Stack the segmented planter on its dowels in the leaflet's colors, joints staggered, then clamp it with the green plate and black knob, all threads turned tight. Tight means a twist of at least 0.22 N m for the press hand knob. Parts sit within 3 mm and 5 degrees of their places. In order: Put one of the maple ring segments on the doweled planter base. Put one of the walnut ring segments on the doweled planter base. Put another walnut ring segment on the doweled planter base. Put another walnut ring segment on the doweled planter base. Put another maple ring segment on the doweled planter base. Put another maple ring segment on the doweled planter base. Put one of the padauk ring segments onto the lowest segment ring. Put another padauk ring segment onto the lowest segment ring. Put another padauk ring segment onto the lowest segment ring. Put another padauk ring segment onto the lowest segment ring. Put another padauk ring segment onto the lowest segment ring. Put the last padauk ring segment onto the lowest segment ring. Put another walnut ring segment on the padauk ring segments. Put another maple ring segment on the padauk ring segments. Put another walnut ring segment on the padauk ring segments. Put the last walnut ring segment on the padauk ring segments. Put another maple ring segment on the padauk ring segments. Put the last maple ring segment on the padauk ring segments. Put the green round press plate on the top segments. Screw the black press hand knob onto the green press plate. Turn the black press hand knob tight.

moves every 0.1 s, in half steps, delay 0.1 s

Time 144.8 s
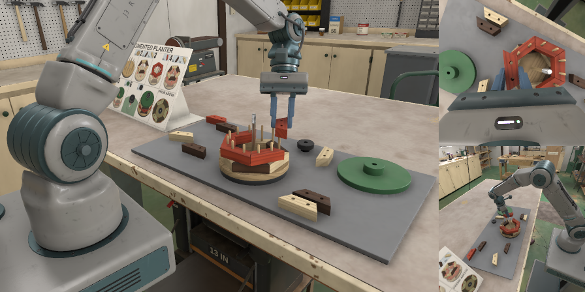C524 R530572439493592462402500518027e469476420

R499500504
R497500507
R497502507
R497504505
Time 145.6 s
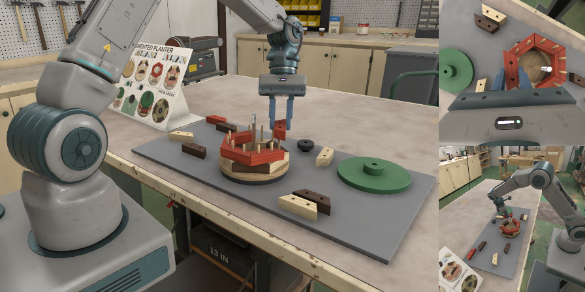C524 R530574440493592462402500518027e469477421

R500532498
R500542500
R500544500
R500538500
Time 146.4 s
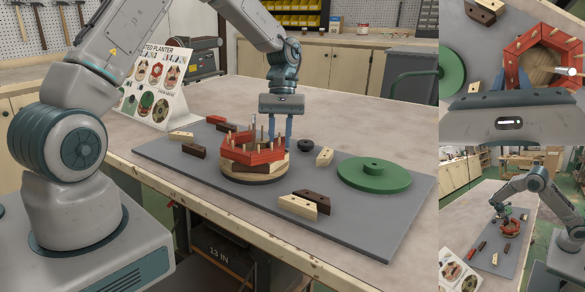C524 R529585440493592461402500518027e473482424

hold
R500500500
hold
hold
hold
R500500500500500500511
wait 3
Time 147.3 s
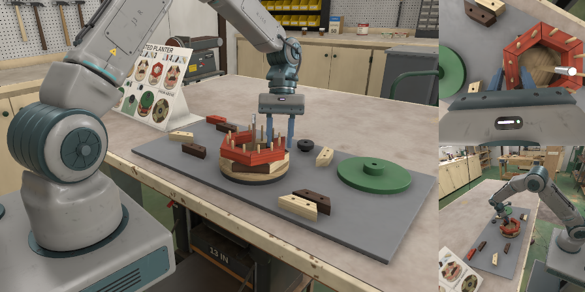C524 R529585440493592461402500518038e473482424

R500490500
R500464498
R500442498
R500432498
R499440506500502500500
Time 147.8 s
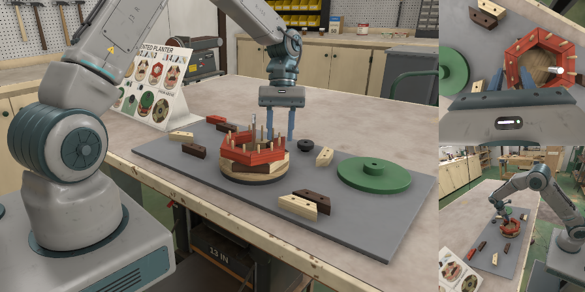C524 R529579440493592461402500518038e471479422

R494466518500510500500
R481492537498526500500
R469502566498546500500
R458502591500562500500
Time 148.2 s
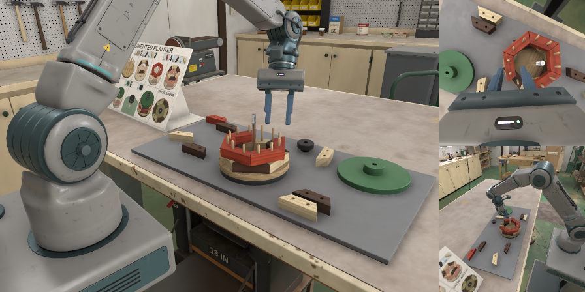C524 R528571444490592462404500527038e469477421

R451500605500572500500
R448500609500578500500
R447502616500580500500
R445502616500582500500
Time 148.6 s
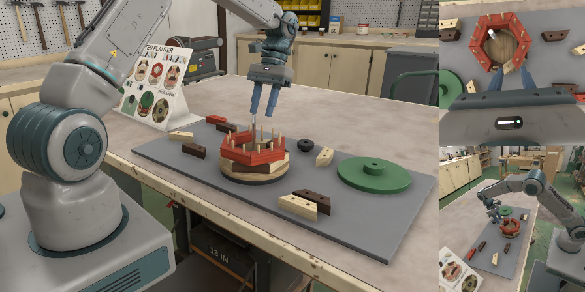C524 R518571465473592471428501570038e470485430

R445500616500582500500
R447500616502582500500
R447500616502582500500e473516528
R445504616502582500504
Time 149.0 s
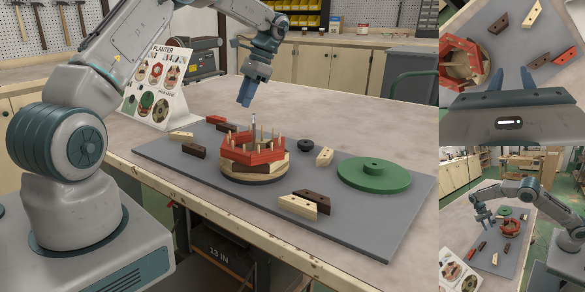C524 R507571489462592491479501598038e469492437

R445516616502580500500
R448532611502578500504
R453548604500574500500
R460554588500564500500
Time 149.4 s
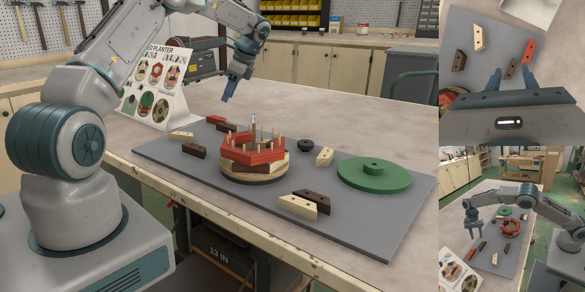C524 R496574514463592513536501593046e462495443

R473544563502546500500
R485528536502528498500
R495516513
R499510504
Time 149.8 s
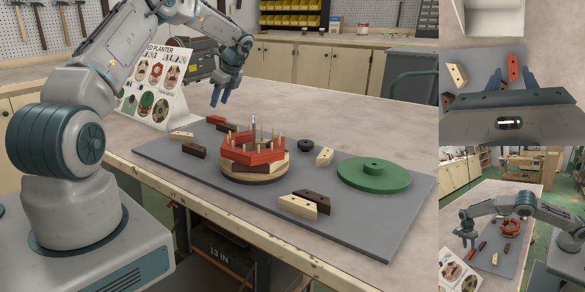C524 R490583528470592525565501576046e456500448

hold
hold
hold
hold
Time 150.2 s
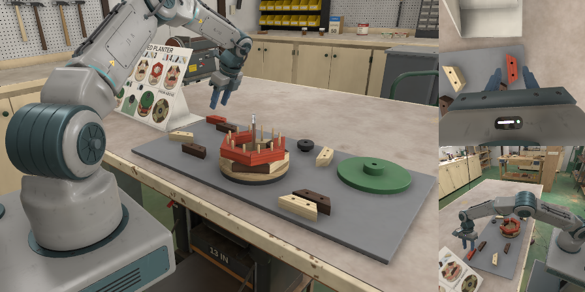C524 R490584528471592526566500575046e456500448

R500512498
R498528498
R498542498
R498548500502500500500
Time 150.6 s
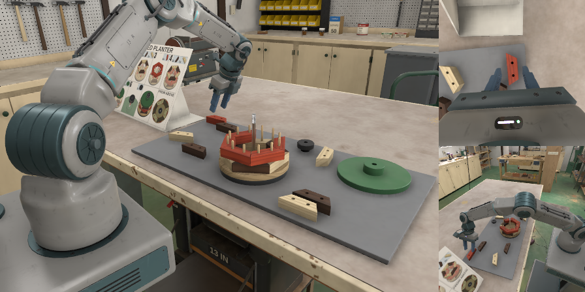C524 R490588528471592526566500575046e456501449

R500546498
R500538498
R500526500
R500514500500500500472
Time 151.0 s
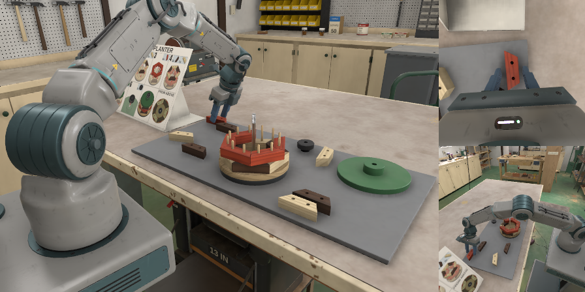C524 R490597528471592526566500575046e457505450

R500504500
hold
hold
R500498500
R500486500e494496499
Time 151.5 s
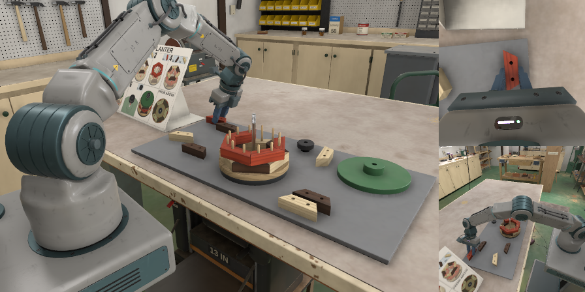C524 R490598528471592526566500575027e457506451

R500468500e491488496
R502436498500496500500e492474490
R505410493500490500500
R512394479500474500500
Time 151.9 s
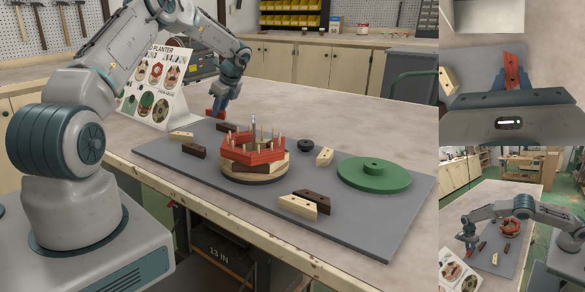C524 R490589528470592526565500576027e456503450

R520396461500454500500
R529414443500428502500
R536438429500410502500
R541468422498402502500
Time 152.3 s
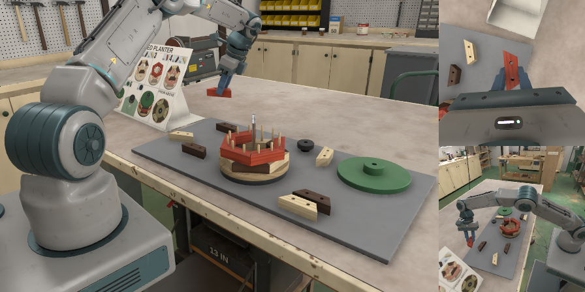C524 R494569519463592513530499595027e460497445

R540490420498400500500
R540500418500400500500
R540502418500400500500e508504500
R540500418498400500500e495494497
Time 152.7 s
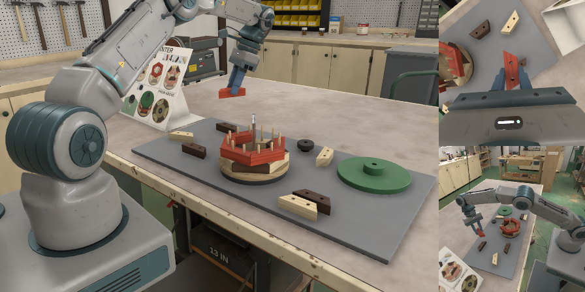C524 R502566502464592485461499592027e468500443

R538502420498398500500e486476491
R538502420500398500500e479456480
R540500420500398500500e473444471
R540500420500398500500e469436462
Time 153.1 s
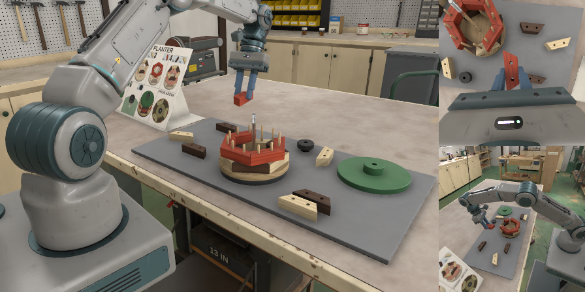C524 R510567485483592465410499543027e466494440

R540500420500398500500
R540504418500398500500
R538506420500400498500
R537510425500406498500
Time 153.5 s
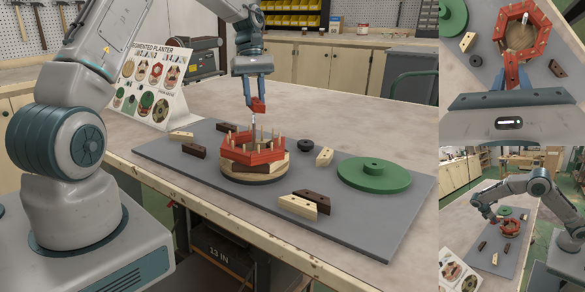C524 R518567468511592463404499472027e460480431

R531512434500416500500
R523512452500438500500
R515508472500462500500
R506510489500482500500
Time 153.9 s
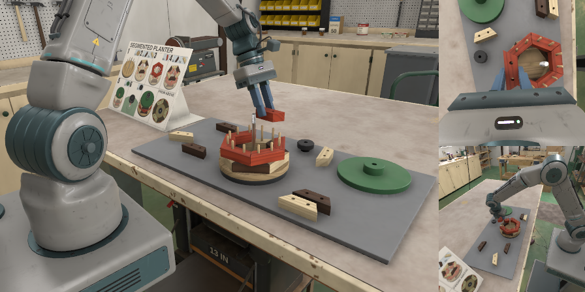C524 R524569456529592473432500427027e457469417

R503510495
R502508498
R500506500
hold
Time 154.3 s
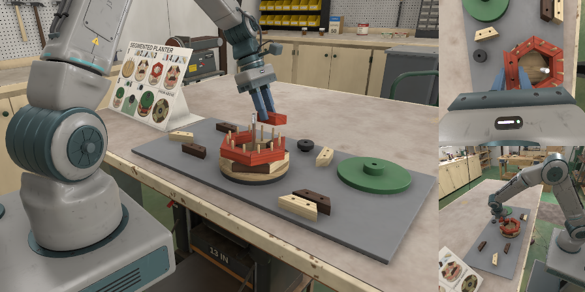C524 R525571455530592475435500424027e457468416

R500502500
hold
hold
R500500500
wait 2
R498502500
R496506501
